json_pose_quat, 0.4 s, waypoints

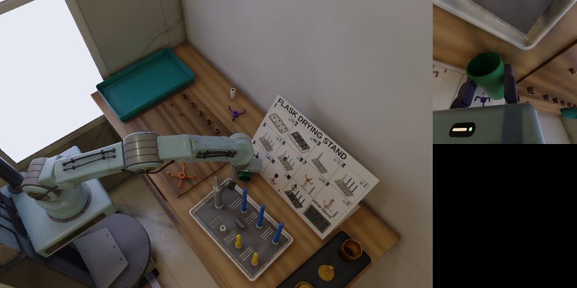R 622 -296 33, 6 7 -100, -72 69 1, 46. Base. Camera 246 -743 1145, 29 45 -84, 80 -60 -5
{"arm": {"position": [0.622, -0.296, 0.033], "rotation": [0.041, -0.392, 0.919, 0.021], "gripper": 0.046}, "base": [0.000, 0.000, 0.000]}

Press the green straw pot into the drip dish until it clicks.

{"arm": {"position": [0.622, -0.296, 0.084], "gripper": 0.037}}
